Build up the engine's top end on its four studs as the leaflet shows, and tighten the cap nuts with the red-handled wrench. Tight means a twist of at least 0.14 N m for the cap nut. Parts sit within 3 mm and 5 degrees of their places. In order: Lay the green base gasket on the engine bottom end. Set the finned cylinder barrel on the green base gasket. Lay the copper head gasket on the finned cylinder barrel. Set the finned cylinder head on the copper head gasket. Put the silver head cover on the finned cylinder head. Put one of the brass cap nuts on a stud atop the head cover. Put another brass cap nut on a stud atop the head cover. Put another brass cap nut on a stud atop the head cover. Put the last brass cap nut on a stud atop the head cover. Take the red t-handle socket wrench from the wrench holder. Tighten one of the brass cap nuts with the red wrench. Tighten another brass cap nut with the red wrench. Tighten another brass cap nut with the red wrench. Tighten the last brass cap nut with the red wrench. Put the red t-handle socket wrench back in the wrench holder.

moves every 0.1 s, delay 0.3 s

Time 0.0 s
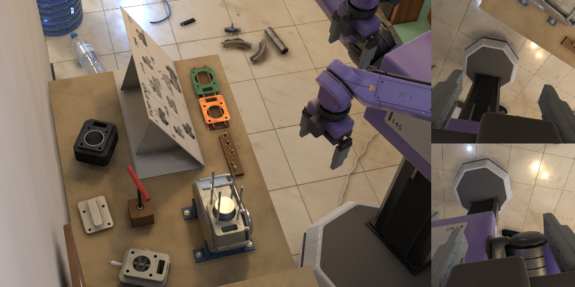C553 R592788535499600502441498581094e566774603 L572797468500600502442499582094e652746447

hold
R500498500 L500498500
R500493500e500493500 L500493500e500493500
R500486500e500486500 L500486500e500486500
R500478500e500478500 L500478500e500478500
R501472500e501473500 L501472500e500474501
R501467500e501470499 L501467500e500473501
R501469500e501471499 L500469500e500473501
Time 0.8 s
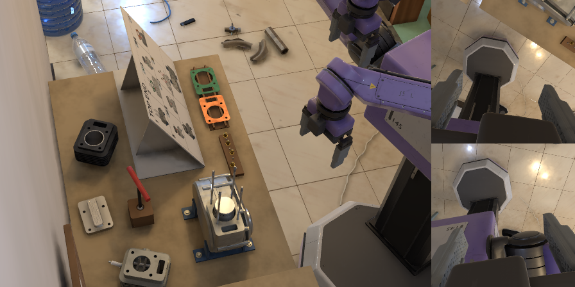C553 R591786535499600502441498581094e566771603 L572794468500600502442499582094e652743447

R500471500e500472499 L500471500e500473501
R500473500e500473500 L500473500e500473500
R499473500e500473500 L500473500e500473500
R500474500e500473500 L500473500e500473500
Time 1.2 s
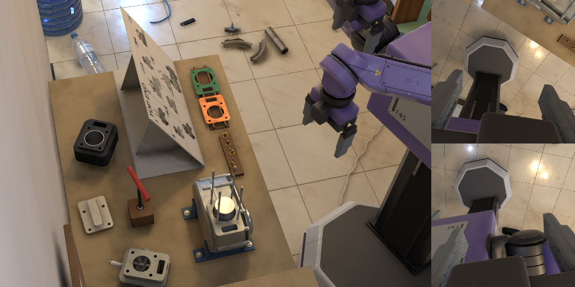C553 R592775535499600502441498581094e566761602 L572784468500600502442499582094e652734447

R500474500e500474500 L500474500e500473500
R500473500e500473500 L500473500e500473500
R500473500e500473500 L500473500e500473500
R500473500e500473500 L500473500e500473500
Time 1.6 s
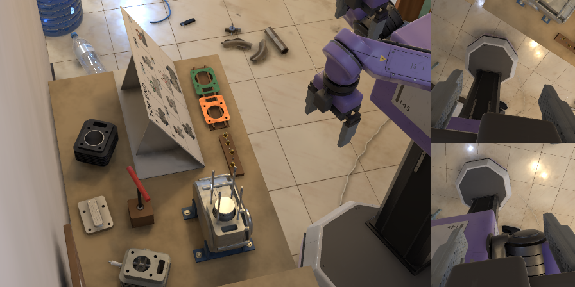C553 R592766535499600502441498581094e566752602 L572775468500600502442499582094e652724447

R500473500e500473500 L501474500e500473500
R500474500e500474500 L501475500e500473499
R500478500e499476501 L501478500e500473498
R500485500e498481501 L500484500e500478498
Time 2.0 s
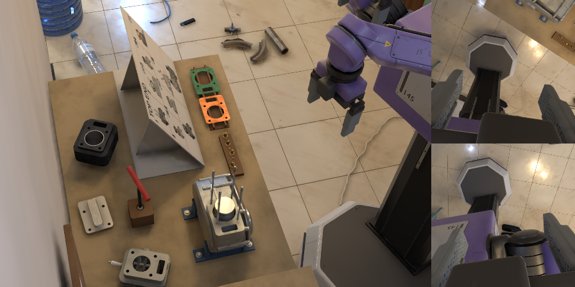C553 R592757535499600502441498581094e566742602 L572766468500600502442499582094e652715447

hold
hold
hold
R501499499
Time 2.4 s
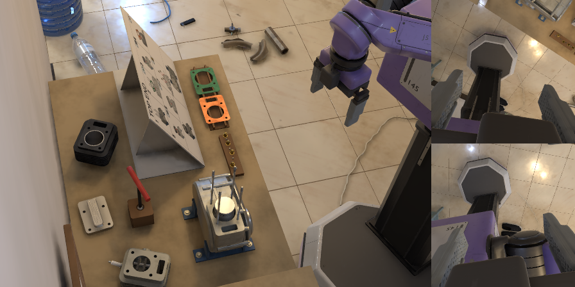C553 R592750535499600502441498581094e566736603 L572759468500600502442499582094e652708447

R501499499
hold
hold
B503500493
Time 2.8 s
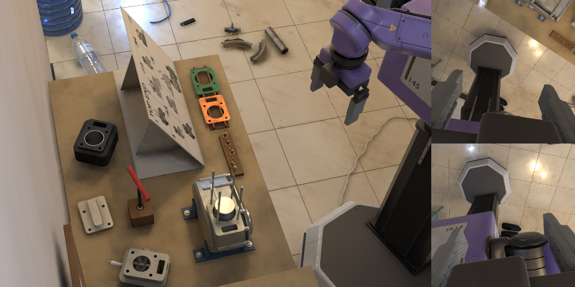C553 R591750535499600502441498581094e566736603 L572759468500600502442499582094e652707447

B510500479
B519499460
R497500500 B527499445
L495501500 B530498438
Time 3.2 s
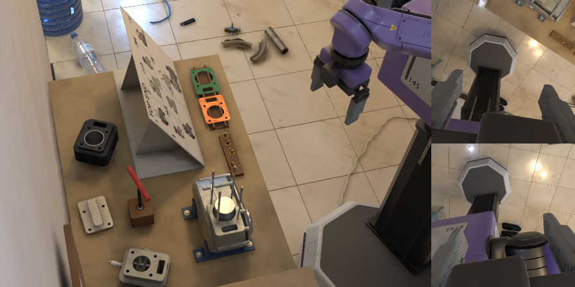C553 R592750536499600502442498581094e566736604 L571759469500600502443499582094e649707446

L496501501 B530498438
B527499445
B520499460
B511500477
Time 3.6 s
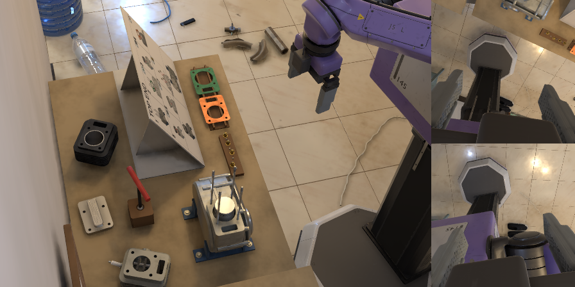C553 R585750541500600503456498590094e572736614 L553759478500600502457499590094e626707444

L504498498 B504500497
B504500516
B507500532
R498500497 L499501497 B512500546
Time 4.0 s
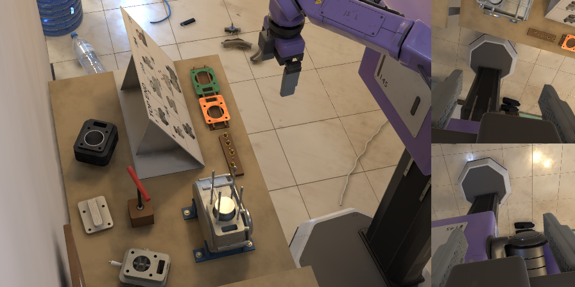C553 R581750546500600502465498594094e574736617 L543759487501600501467499594094e615708444

L496502496 B515501558
B518501567
B519501573
B520501575
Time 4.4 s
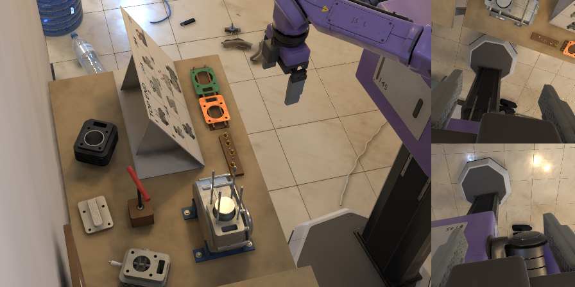C553 R576750538499600502456498590094e558735606 L544758475500600501457499590094e620707438

R502499499 B519501574
L502499500 B518501570
R500500500 B516501562
B514501551
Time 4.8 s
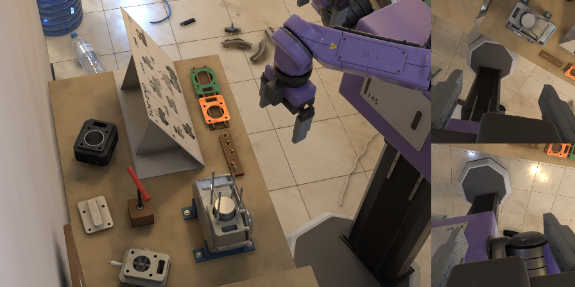C553 R565750520499600502440498580094e539735588 L546759453500600502441499581094e627707432

B510500537
L501499502 B506500521
L501499503
R501500504 L500499504
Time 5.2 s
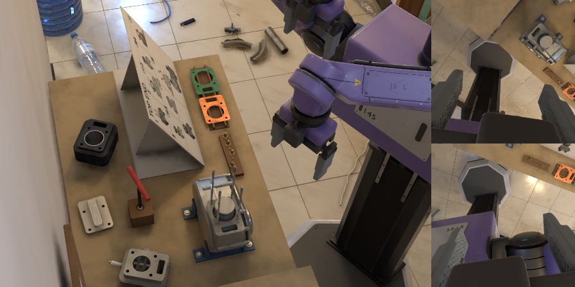C553 R558750500499600502425498566094e518735560 L553759430500600502427498568094e637707427

hold
hold
hold
hold
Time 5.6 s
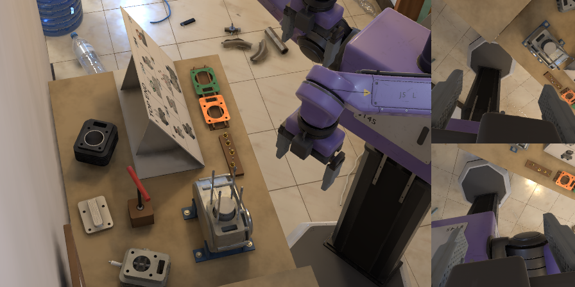C553 R558750498499600502424498565094e517736558 L554759429499600502425499566094e637707426

hold
hold
hold
hold
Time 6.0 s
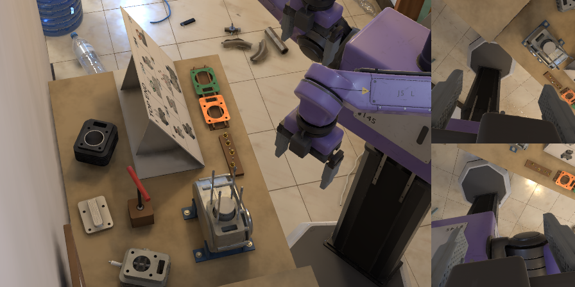C553 R558750498499600502424498565094e517736558 L554759428500600502425499566094e637707426

hold
R498503497500502500500 L501502499500502501500
R495506495500506500500 L502504499500504503500
R490513491500511500500 L504508498500507505500
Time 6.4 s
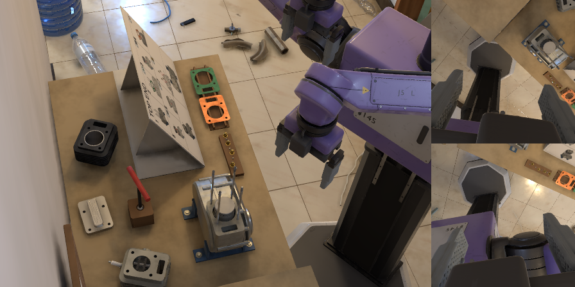C553 R558750499499600502424498565094e517736558 L554759429500600501425499566094e637707426

R486519487500516500500 L505511496500510507500
R482523483500520500500 L506514494500512508500
R479525481500522500500 L506516493500514509500
R478525481500523500500 L506517494500514510500
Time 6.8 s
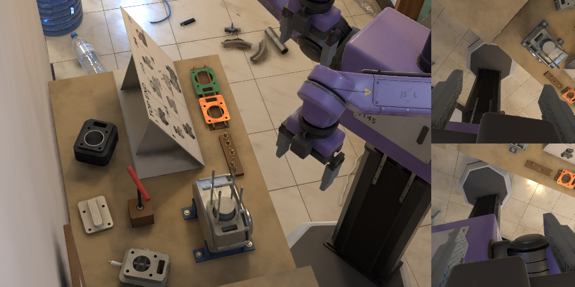C553 R556752497499600502429498571094e516737558 L555760428496600501429496570094e641707424

R479525482500523500500 L506517495501514510500
R480525482500523501500 L506516496501514510500
R481525482500522501500 L507516497500514510500
R482526482500522501500 L507516497500515510500
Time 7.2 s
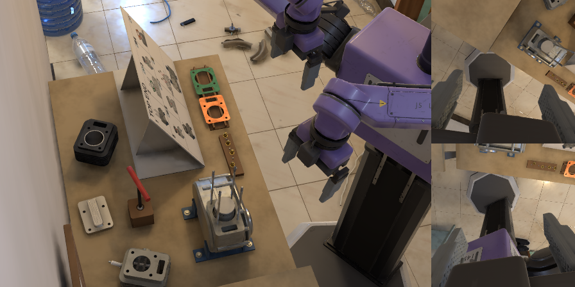C553 R549761490500600503449498586094e514741557 L557766426486599503441489580094e648707418

R482527482499522500500 L508516497500515510500e520510475
R482527483499523500500 L508516496500514509500
R482526483499523500500 L507516496500514509500
R483523484500523501500 L507516496500514509500
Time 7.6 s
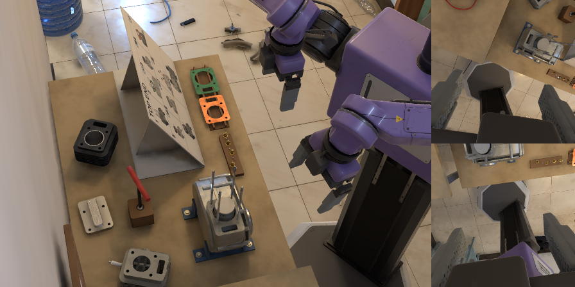C553 R544768485500600503470497595094e512743555 L558771425476597506455484588094e654708412

R484521484500522501500 L507517496501514510500
R485518486500522500500 L508517496501514510500
R486516487500522500500 L508518496500514510500
R487515489500523500500 L508517496500514510500
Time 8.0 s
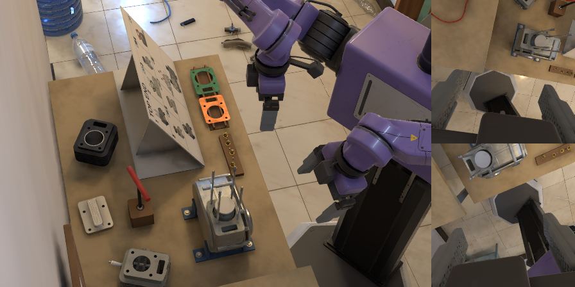C553 R538778478501600503501497600094e510746553 L561777424466593511475480595094e662714402

R488515491500523501500 L507517496500514509500
R488514491499522501500 L507516496500514509500
R489514491499522500500 L507516495500514510500e516528477
R489514490499522500500 L507516496500514510500
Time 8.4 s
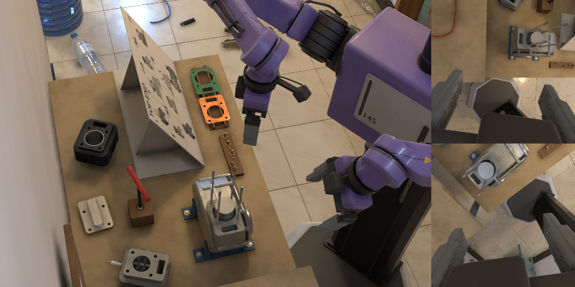C553 R533784474502600503527497596094e508747551 L563783422457589517494478597094e668720395

R489513490500523500500 L508516496500515510500
R488512489500523500500 L508517497500515509500
R488512490500523500500e496506492 L509516496501514509500
R489513490500522501500 L509517496501514509500
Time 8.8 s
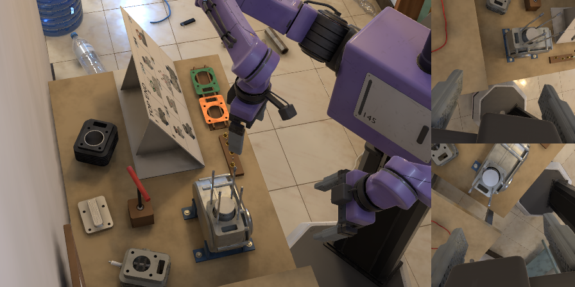C553 R530789470502600502551498586094e507748549 L565789421451584525512478597094e673729388

R490514491500522501500 L508516496501514510500
R490513491500522500500 L508517496500514510500
R489513491500523500500 L508517496500514510500
R489513491500523500500 L508516496500514510500
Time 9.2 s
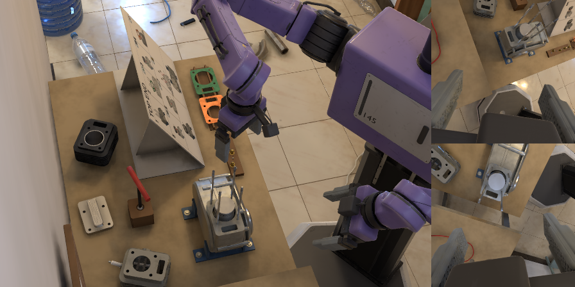C553 R526793466502600501572497569094e506750546 L568794420447578534531480593094e679740383

R489513491500523500500 L509515496500514510500
R490513490499522500500 L509515496500514510500
R490513490499522501500 L509515497500514509500
R490513490500522501500 L509515498500514509500
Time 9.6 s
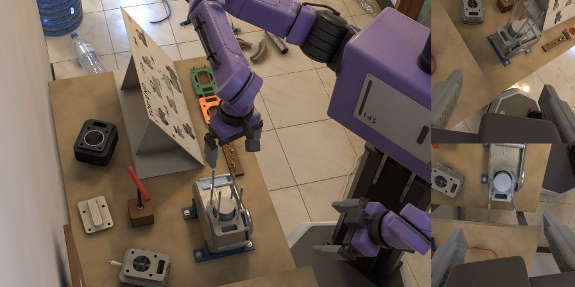C553 R523798463503600501588497548094e505751544 L570800419445572543548485586094e684750380

R490513490500522500500 L509516498500514509500
R491513491500522500500 L509516497500514510500
R491511492500521500500 L509515497500513509500
R493509494500517500500 L507512498500511507500
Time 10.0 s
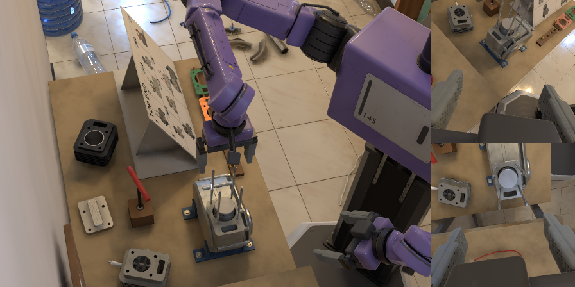C553 R519802459502600500597498523094e504752541 L573805418445566552563492577094e687758379

R494505496500512500500 L505508499500508505500
hold
R498501500
hold
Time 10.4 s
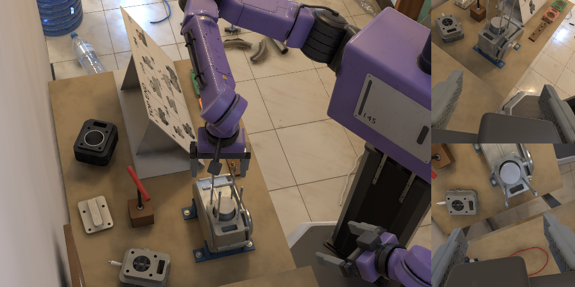C553 R517805456503600500600497502094e504753540 L576809417447561559573498568094e689763379

hold
R499501506500503501500
R496502513500507501500
R491504526500513500500
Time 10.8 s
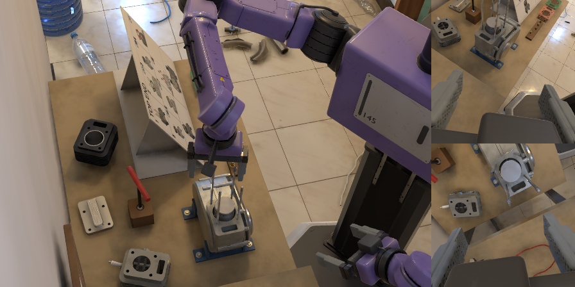C553 R516806456503600500600497497094e504753539 L576810417448560561576500565094e689764379

R487507537500518500500
R485509544500522500500
R486510546500523500500
R486511545500524500500
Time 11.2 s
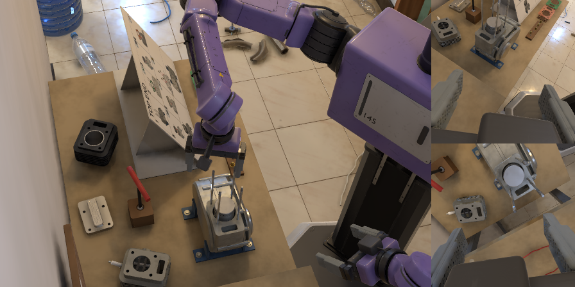C553 R513807462502600499599498484094e505756547 L577810417448560561576500565094e689764379

R486512544500524500500
R486514544500524500500
R487518544501523500500
R489524544501523500500
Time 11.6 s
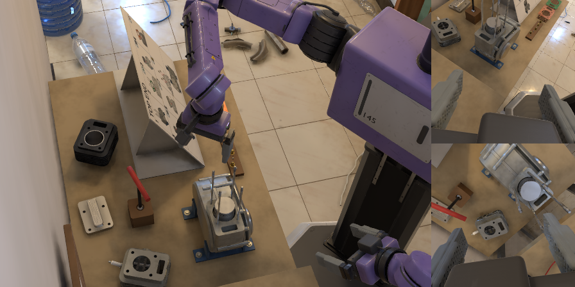C553 R507811477502600498591498458094e509763562 L576810417448560561576500565094e689764379

R490529544501523500500
R491532544501524500500
R490531544501524500500
R491531544501523500500e536519529
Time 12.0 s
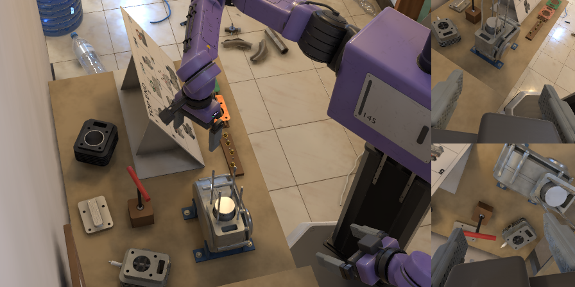C553 R503818492501600497576497435094e518773575 L576810417448560561576500565094e689764379

R491532545500523501500 Le501503500
R494531545500523502500e541516526
R497529545500523503500
R500525544501523504500
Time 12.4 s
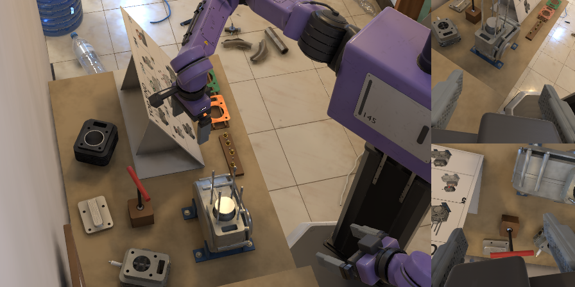C553 R499829506501600497556497417094e530781586 L576810417448560561576500565094e689764379

R501524542501523506500
R502522540501523506500
R502521539501522507500
R502520539501522507500
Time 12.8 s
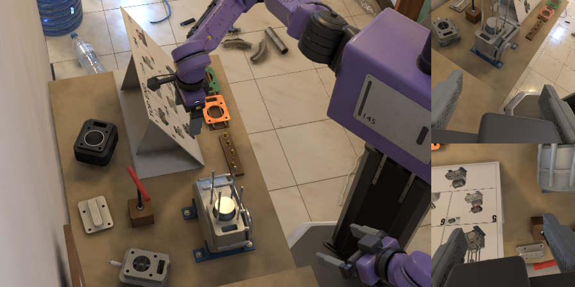C553 R497838521496600498531499405094e544786594 L576810417448560561576500565094e689765379

R502521540501522507500
R502522542501522507500
R502523542500522507500e541500504
R502524542500522507500e536491504
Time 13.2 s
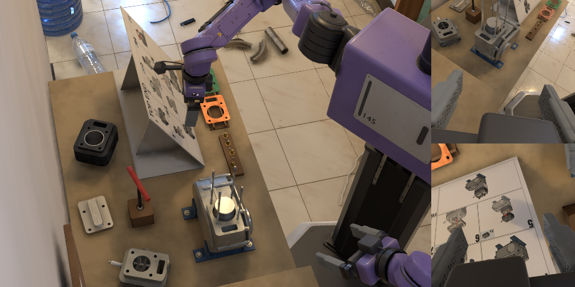C553 R497846535488599500505501400094e560790597 L576810417448560561576500565094e689765379

R503524541501523507500e529485504
R503523540501523507500e523481504
R503521539502522507500e516476504
R504519537503521507500e510473504
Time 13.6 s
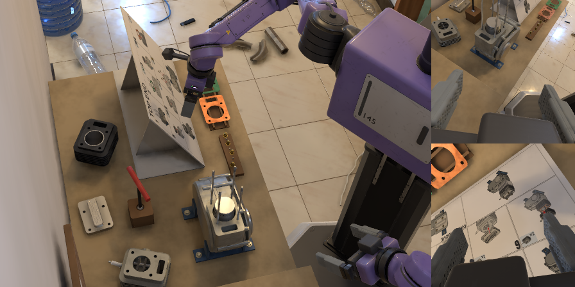C553 R497854549480598504479500402094e572788599 L576810417448560561576500565094e689765379

R506517535505521508500e505474504
R508515533507520508500e502478503
R509512531508520508500e500482502
R510510530509520508500e496484502
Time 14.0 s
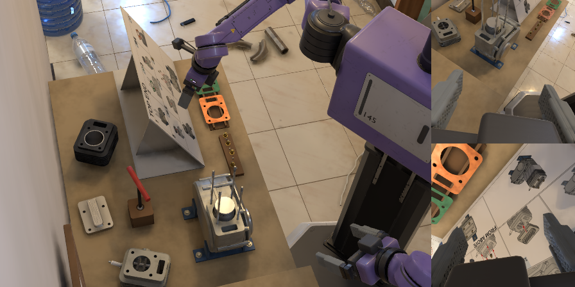C553 R498860562474596513455500411094e577780601 L576810417448560561576500565094e689764379

R510510529510520508500e492486501 Le501501500
R510511529511519508500e488489501
R510511529511519508500e484490501
R511513529511519508500e481491501 Le500500500
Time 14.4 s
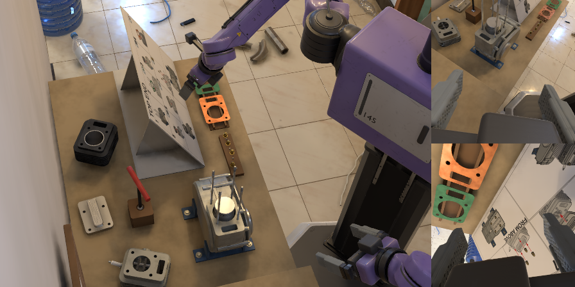C553 R501865573470591529435503424094e576775601 L577810417448560561576500565094e689765379

R512512529510520508500e479493500
R511509529510520508500e476492499
R511510529510520508500e474494498
R510510530511519508500e472497497 Le500498500
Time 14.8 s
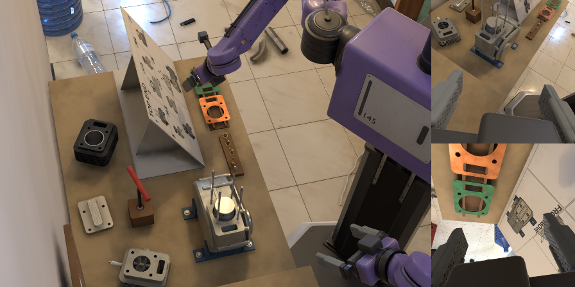C553 R504868583470584546419504441094e570772601 L576810417448560561576500565094e689765379

R510510529510519508500
R509508525509516506500
R507507519506512504500
R504504510504506502500
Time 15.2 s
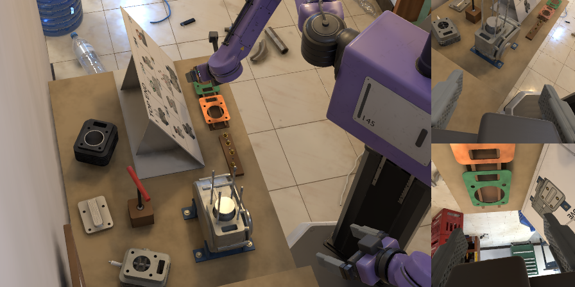C553 R508872593475575562408501461094e562771600 L576810417448560561576500565094e689765379

hold
hold
R500500500500500500500
hold
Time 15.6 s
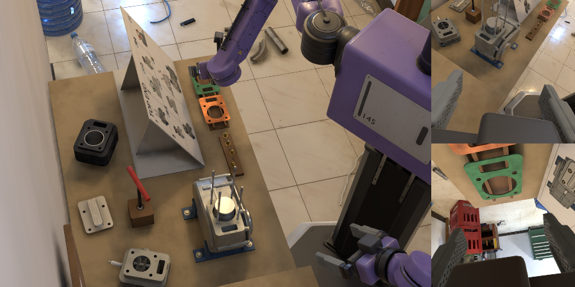C553 R509874598479570568404499471094e560773600 L576810417448560561576500565094e689765379

hold
R500502500
R500506500
R500512500
R500518500
R500522499
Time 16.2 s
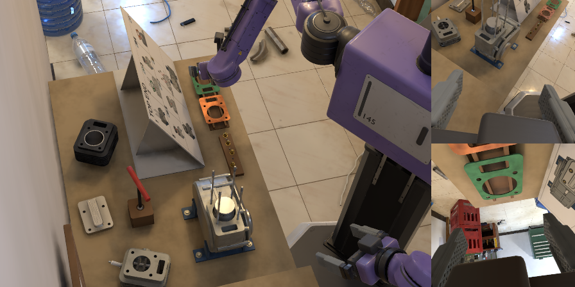C553 R509874598479570568404499471094e559773600 L576810417448560561576500565094e689765379

R501524500
R500524500
R500525500
R500524500
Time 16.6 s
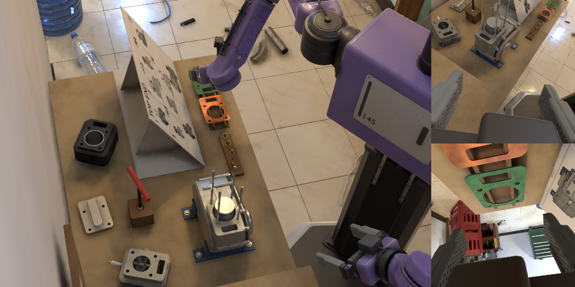C553 R509880598479570568404499471094e556777599 L576810417448560561576500565094e689765379

R500523500
R500519500
R500514500499500500500
hold
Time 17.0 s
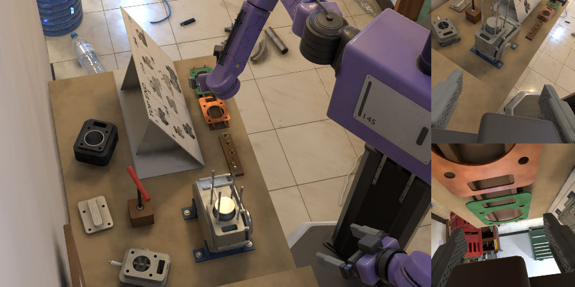C553 R509889598479570568404499471094e552783597 L576810417448560561576500565094e689765379

R500503500
hold
hold
R500500500500500500495
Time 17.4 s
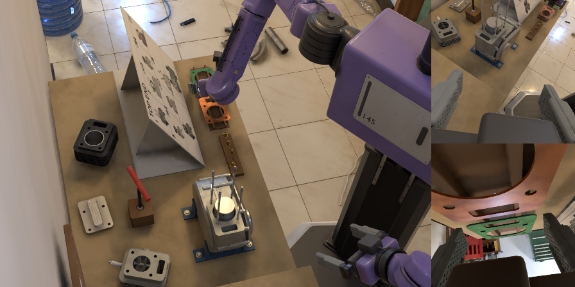C553 R509893598479570568404499471094e552785597 L576810417448560561576500565094e689765379

hold
R500500500500500500495
R500500500500500500495
R500500500500500500495
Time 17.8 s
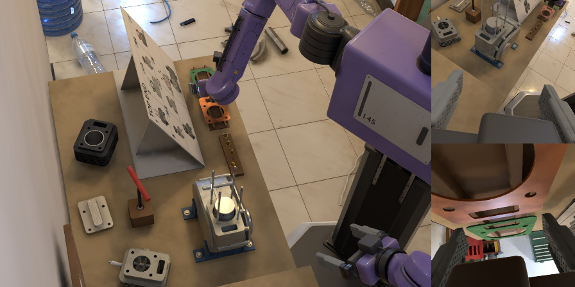C553 R509893598479570568404499471089e552785596 L576810417448560561576500565094e689765379

R500500500500500500495
R500500500500500500495
R500500500500500500495
R500500500500500500495
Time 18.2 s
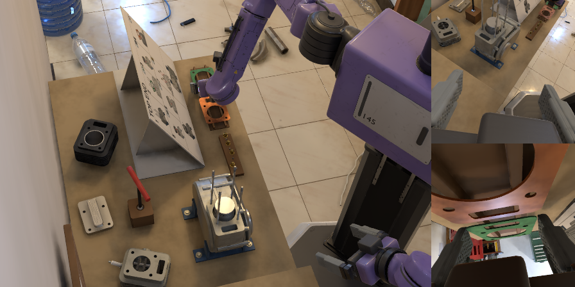C553 R509893598479570568404499471079e552785596 L576810417448560561576500565094e689765379

R500500500500500500495
hold
R500500500500500500495
hold
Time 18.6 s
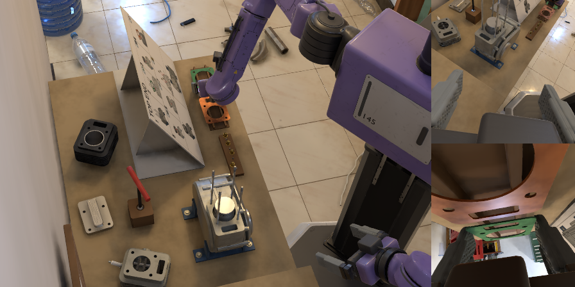C553 R509893598479570568404499471073e552785596 L576810417448560561576500565094e689765379

hold
R500495499
R500490498
R500481495
R500473491
R500468483499500500500
R500468474498500499500
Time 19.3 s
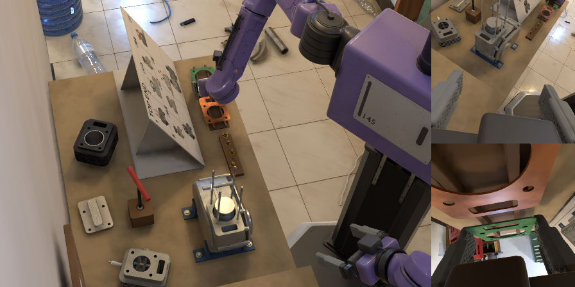C553 R509890598479570568404499471073e552783597 L576810417448560561576500565094e689765379

R498472464497500499500e492486499
R497476455497500499500
R496480449496500499500
R496482447496500499500
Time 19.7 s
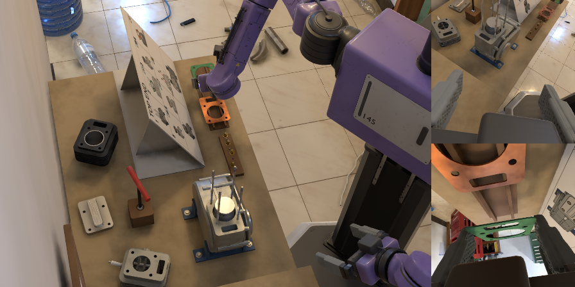C553 R509880590479572566404499471073e553778598 L577810417448560561576500565094e689765379

R497481447495500499500
R499478447494500498500
R499476448493500498500
R497475448493500498500
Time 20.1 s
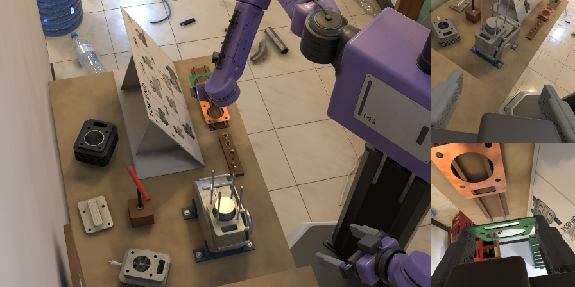C553 R508873573480575563404499471073e546777596 L576810417448560561576500565094e689764379

R495474449493501498500
R494473449493500498500
R495472452494500498500
R497470454494500498500
